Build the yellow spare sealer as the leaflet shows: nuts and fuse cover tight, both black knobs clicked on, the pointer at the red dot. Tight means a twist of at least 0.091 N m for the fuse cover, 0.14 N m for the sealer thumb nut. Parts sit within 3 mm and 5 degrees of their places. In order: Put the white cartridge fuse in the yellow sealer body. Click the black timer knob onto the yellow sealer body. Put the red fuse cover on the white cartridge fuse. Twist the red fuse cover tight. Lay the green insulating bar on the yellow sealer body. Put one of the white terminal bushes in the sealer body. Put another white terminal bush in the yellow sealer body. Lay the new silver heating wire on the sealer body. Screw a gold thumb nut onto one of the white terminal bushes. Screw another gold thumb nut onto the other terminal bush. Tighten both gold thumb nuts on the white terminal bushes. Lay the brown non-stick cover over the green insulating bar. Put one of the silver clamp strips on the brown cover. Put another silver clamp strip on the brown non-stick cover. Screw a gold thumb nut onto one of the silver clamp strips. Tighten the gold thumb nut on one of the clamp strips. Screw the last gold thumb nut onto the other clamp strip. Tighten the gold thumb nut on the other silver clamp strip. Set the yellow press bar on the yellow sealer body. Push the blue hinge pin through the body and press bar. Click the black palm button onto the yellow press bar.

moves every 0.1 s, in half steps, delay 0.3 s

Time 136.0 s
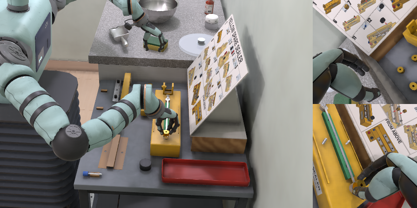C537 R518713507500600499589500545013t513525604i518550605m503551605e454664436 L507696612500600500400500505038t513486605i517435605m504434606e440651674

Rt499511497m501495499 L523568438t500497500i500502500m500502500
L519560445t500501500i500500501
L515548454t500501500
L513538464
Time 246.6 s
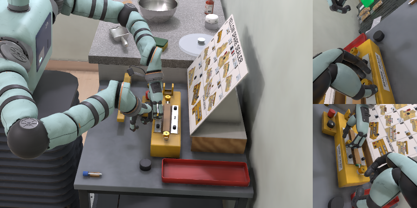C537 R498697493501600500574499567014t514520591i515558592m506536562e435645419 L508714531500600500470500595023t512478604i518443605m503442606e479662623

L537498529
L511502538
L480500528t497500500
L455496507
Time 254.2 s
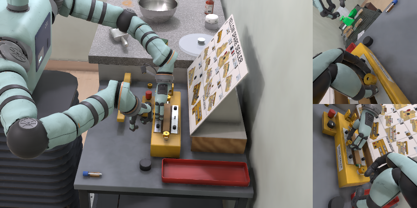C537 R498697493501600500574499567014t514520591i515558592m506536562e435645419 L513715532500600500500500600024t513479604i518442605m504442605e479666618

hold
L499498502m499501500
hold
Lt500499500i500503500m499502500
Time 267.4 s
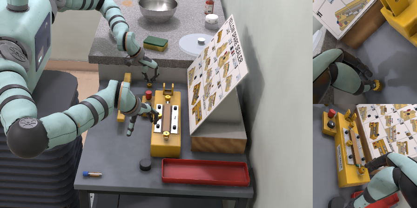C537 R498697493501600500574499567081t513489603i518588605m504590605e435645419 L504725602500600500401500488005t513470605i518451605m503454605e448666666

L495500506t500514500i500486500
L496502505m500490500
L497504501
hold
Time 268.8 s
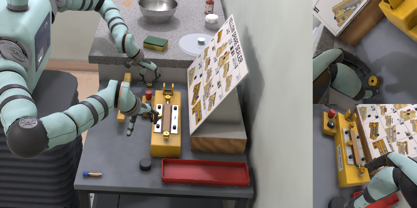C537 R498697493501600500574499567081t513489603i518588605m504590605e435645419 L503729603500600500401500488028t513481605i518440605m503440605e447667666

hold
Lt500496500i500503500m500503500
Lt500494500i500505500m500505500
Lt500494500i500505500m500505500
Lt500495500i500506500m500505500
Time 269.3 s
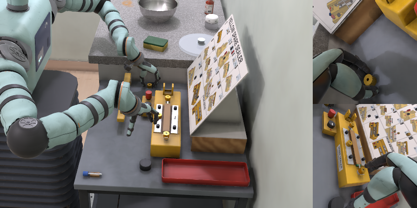C537 R498697493501600500574499567081t513489603i518588605m504590605e435645419 L503731603499600500401499488028t513481605i518440605m503440605e447669665

Lt500495500i500506500m500505500
Lt500497500i500506500m500505500
Lt500497499i500502499m500501499
Lt501493498i500504498m500501499
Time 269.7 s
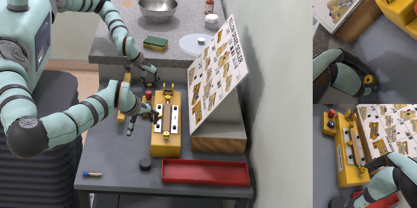C537 R498697493501600500574499567081t513489603i518588605m504590605e435645419 L503731603499600500401499488016t513475605i518446606m503446605e447669665

Lt501488496i499506497m500502498
hold
Lt501489497i499507498m501504499
hold
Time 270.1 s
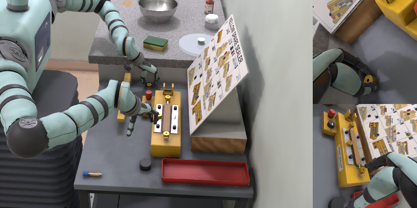C537 R498697493501600500574499567081t513489603i518588605m504590605e435645419 L503731603499600500401499488014t513474605i518448605m503447605e447669665

L500494500
L500482500m500505498
L499468502
L498446499e510466507
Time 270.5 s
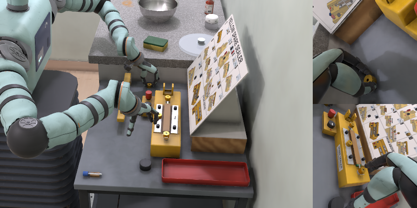C537 R498697493501600500574499567081t513489603i518588605m504590605e435645419 L503731603499600500401499488013t513473604i517448605m504447606e447669665

L497428492500502500500
L500422467500510500500
L503428437500522500500
L502454410500532500500
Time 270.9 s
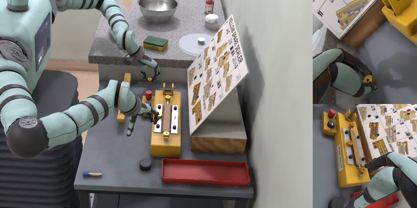C537 R498697493501600500574499567081t513489603i518588605m504590605e435645419 L504722603500600500401500488013t513474604i517448605m503447605e448664666

L504478393500540500500
L511490388500542500500
L520494388498542499500
L530494390498540499500
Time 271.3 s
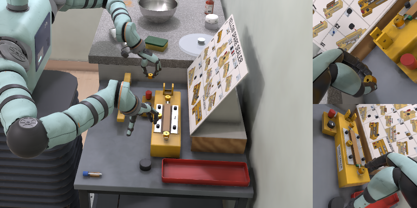C537 R498697493501600500574499567081t513489603i518588605m504590605e435645419 L504711587500600500400500507013t513474604i517448605m503447605e456661662

L537492394498538499500e551504420
L544492397498534499500t499489497i500507498e546500418
L551492400499532497500e538500414
L552494409497530496500e531498420
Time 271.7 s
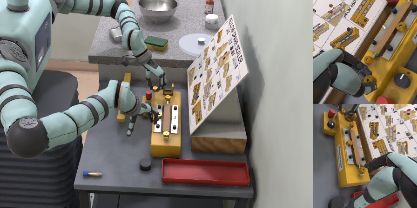C537 R498697493501600500574499567081t513489603i518588605m504590605e435645419 L510710563499600501407499537013t513474604i517448605m503447605e468665646

L546494422496528498500e523498427
L539494436498524499500
L532496451499518497500
L519504469497512496500
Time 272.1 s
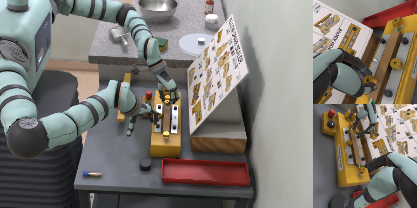C537 R498697493501600500574499567081t513489603i518588605m504590605e435645419 L520709541499600501419499558013t512474605i518449605m503447605e477664627

L509508486
L504506497498502499500
Lt502489496
hold
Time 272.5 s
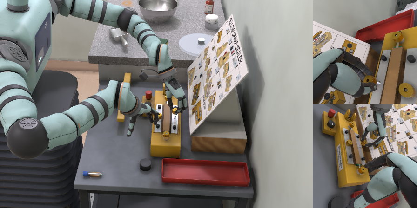C537 R498697492501600500574499567081t513489603i518588605m504590605e435645419 L526709531500600500427500568013t512474605i518449605m503447605e480664616

hold
hold
hold
L498496504
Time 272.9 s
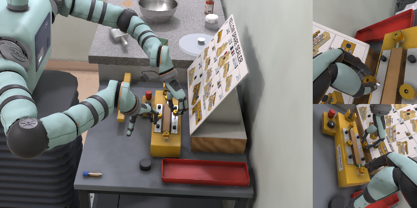C537 R498697493501600500574499567081t513489603i518588605m504590605e435645419 L527710531500600500427500568013t513474604i518449605m503447605e479664615

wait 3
L496498503
L495500502
L493504501
L495506502
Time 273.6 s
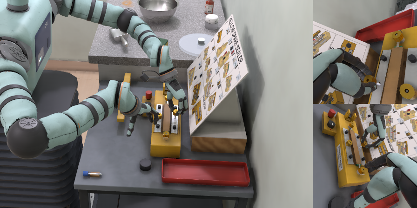C537 R498697493501600500574499567081t513489603i518588605m504590605e435645419 L527710531500600500427500568013t513474604i518449605m503447605e479664615

L496508503
L496508503
L499508502
L499496502t500492498
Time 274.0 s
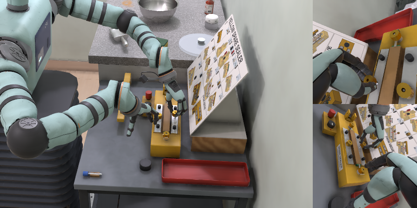C537 R498697493501600500574499567081t513489603i518588605m504590605e435645419 L526712531500600500427500568013t513474604i518449605m503447605e479665615

hold
L496492503
L496496503t500492498
Lm501505498
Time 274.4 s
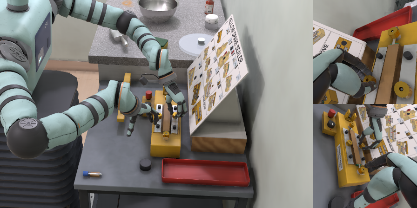C537 R498697493501600500574499567081t513489603i518588605m504590605e435645419 L526713531500600500427500568012t513473604i518449605m503447605e479666615

hold
Lt500490497
L498494504
L499492502
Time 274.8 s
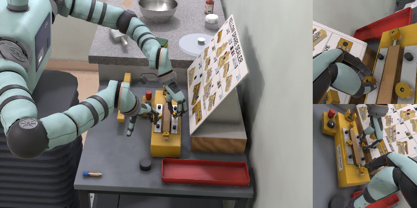C537 R498697493501600500574499567081t513489603i518588605m504590605e435645419 L526712531500600500427500568011t513473604i518450605m503448605e479666615

L497494501501500498500
L496500500504500495500t500491498i500504499m500505498
L496504500504500495500
L497506501503500495500
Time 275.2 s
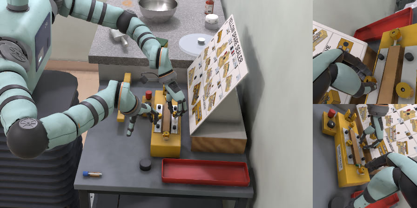C537 R498697493501600500574499567081t513489603i518588605m504590605e435645419 L526712531500600500427500568012t513473604i518450605m504447605e479666615

L497506501503500495500m500505498
L497506501504500495500t501491497
hold
L498496504500500500500t500489496i499505498
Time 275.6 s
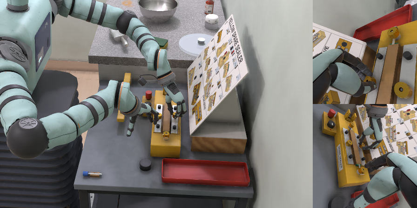C537 R498697493501600500574499567081t513489603i518588605m504590605e435645419 L526713531504600502427501568011t513473605i518451605m504447605e479666614

hold
hold
hold
hold
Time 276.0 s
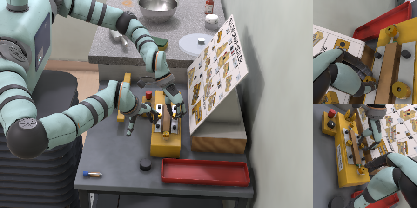C537 R498697493501600500574499567081t513489603i518588605m504590605e435645419 L526714530505600504427501568012t513473604i518450605m503447605e479666614

hold
Lt500491498i500505499
Lt500496499i500502499m500502499
Lt500501500i500499500m500499500
hold
Lt500502500i500498500m500498500
Lt500502500i500498500m500498500
Lt500503500i500497500m500497500
Lm500499500
Li500497500
Lt499501500
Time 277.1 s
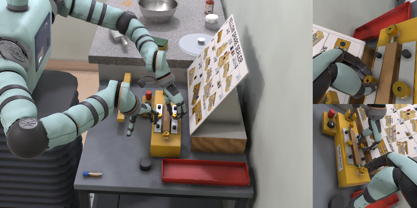C537 R498697493501600500574499567081t513489603i518588605m504590605e435645419 L526714531505600504427501568017t513476604i518447605m503444605e479666614

L498498504
L512496517496500505500
L526494534491500509500
L509494528494500508500
L474496508
L458496485
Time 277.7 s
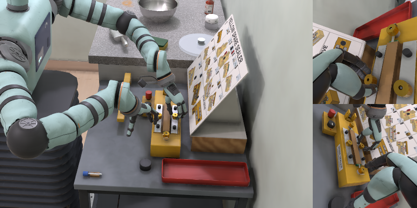C537 R498697493501600500574499567081t513489603i518588605m504590605e435645419 L527714532504600503427501568021t513478604i518444605m503443605e479666615

L458496463
L478496458i500509499
L503496466
L527496495i500501500m501504499
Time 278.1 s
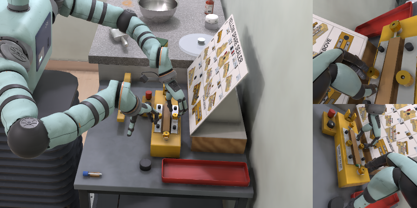C537 R498697493501600500574500567081t513489603i518588605m504590605e435645419 L526714534500600500427500568026t513478604i518436606m503443605e478666618

L538498522497500501500m500501500
L531498541i500499500
L518498546
L491498529t496496499
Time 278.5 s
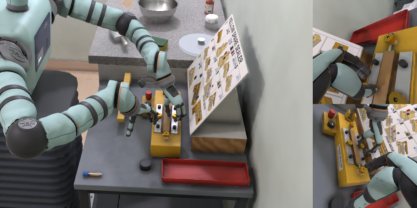C537 R497697492501600500574499567081t513489603i518588605m504590605e435645419 L526714528500600501427500568022t513478604i518444605m503443605e479666612

L463496507t499499500
L457496484
L458496463
L478496458i501508499
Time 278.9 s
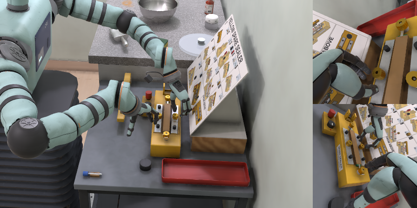C537 R498697493501600500574499567081t513489603i518588605m504590605e435645419 L529714535499600499427500568022t513479605i518443605m503443606e478666617

L503496466i500506499
L527496495i500501500m501504499
L537498524m501501499
L531498541
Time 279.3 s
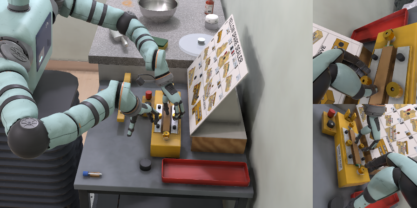C537 R498697493501600500574499567081t513489603i518588605m504590605e435645419 L523714529500600500427500568025t512478605i518442605m503440606e478667614

L518498546m500499500
L491498529t497496499
L463496507
L455496483t500499500
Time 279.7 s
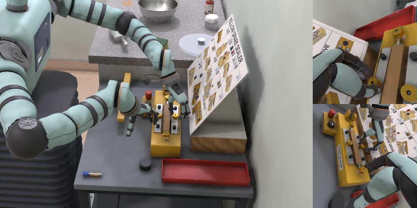C537 R497697493501600500574499567081t513489603i518588605m504590605e435645419 L529714532499600500427500568025t515482605i518444605m504444605e479666614

L456498462500500500500
L477498460i501509499
L504498469m501507499
L529496496i500501500m500505499
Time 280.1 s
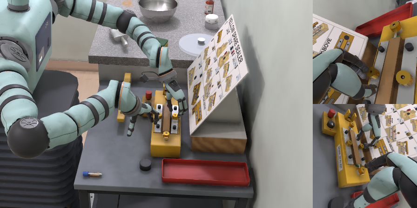C537 R498697493501600500574499567081t513489603i518588605m504590605e435645419 L526714534500600499427500568026t512478604i517436606m504443605e478667618

L539496525m500501500
L530498540
L516498545m500499500
L491498529t497497499
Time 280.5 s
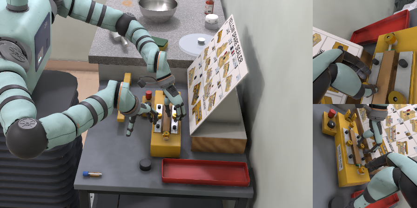C537 R497697492501600500574499567081t513489603i518588605m504590605e435645419 L526714528500600500427500568021t512478605i518444605m503444606e479667612

L466496506t499499500e498498519
L456496481
L456496462
L478496458i501509499
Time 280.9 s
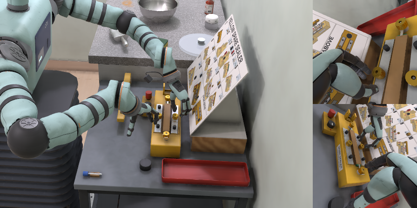C537 R498697493501600500574499567081t513489603i518588605m504590605e435645419 L529714535500600500427500568022t513478605i518444606m503443605e478667617

L503496466i500506498m501506498
L527496495i500501500m501505499
L539498525i500499500m500501500
L531498541
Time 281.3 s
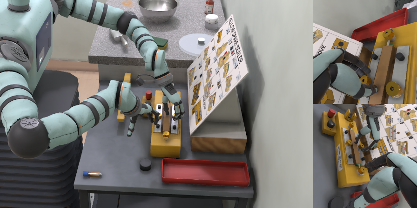C537 R498697493501600500574499567081t513489603i518588605m504590605e435645419 L523714529500600500427500568024t512478605i518442606m503439606e479667615

L518498546t497498499
L491498529t498497499
L464496505
L455496483
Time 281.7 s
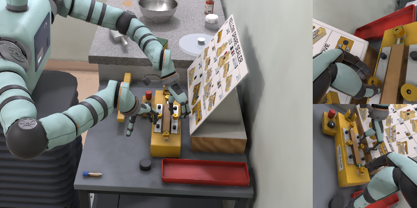C537 R497697493501600500574499567081t513489603i518588605m504590605e435645419 L529714532500600500427500568025t514481605i518443605m503443605e479666614

L458498463
L478500458i501509499
L503498466i501507499m501506498
L528496493i500502500
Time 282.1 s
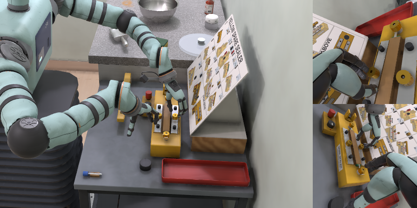C537 R498697493501600500574499567081t513489603i518588605m504590605e435645419 L526714534500600500426501568026t513478605i517436606m503443605e478667618

L538496522i500499500
L530496540
L518496546i500499500
L507498532t496496499
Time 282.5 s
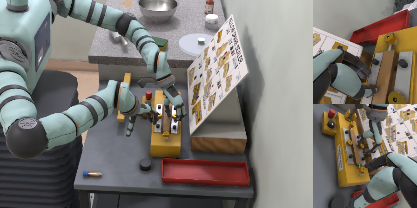C537 R497697492501600500574499567081t513489603i518588605m504590605e435645419 L526714528500600500427500568021t513478604i518445605m503443605e479667612

Lt499499500
hold
hold
hold
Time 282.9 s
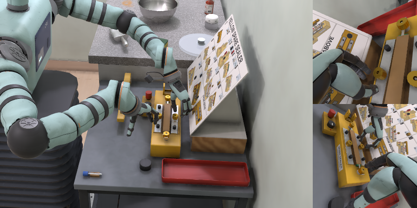C537 R498697493501600500574499567081t513489603i518588605m504590605e435645419 L531714535500600500427500568023t513479605i518443605m503443605e478666617

hold
L478496501
L459494494
L457494480
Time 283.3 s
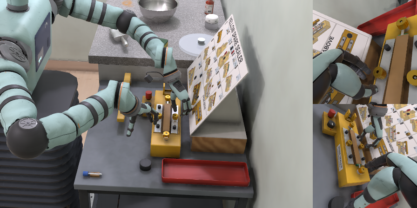C537 R498697492501600500574499567081t513489603i518588605m504590605e435645419 L530714535500600500427500568022t512479605i518443605m503443605e478666617

L461496462500502500500
L481498460i501509499m501501500
L507498470
L531496499i500501500m501503500
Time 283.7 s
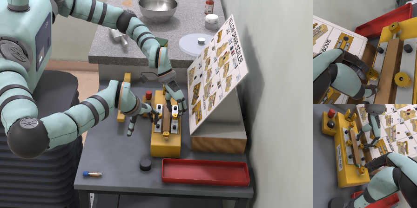C537 R498697493501600500574499567081t513489603i518588605m504590605e435645419 L525714533500600500426501568027t512479605i517436606m503442605e478667617

L538498527m500501500
L528498544
L514500546t496497499
L484500525
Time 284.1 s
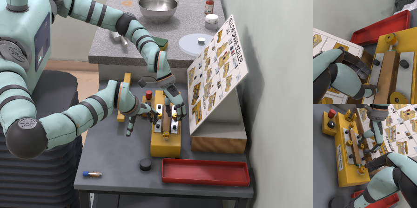C537 R497697492501600500574499567081t513489603i518588605m504590605e435645419 L526713528500600500427500568022t512479605i518444605m504443605e479667612

L461496504
L457496480
L460496459
L482496458i501509498
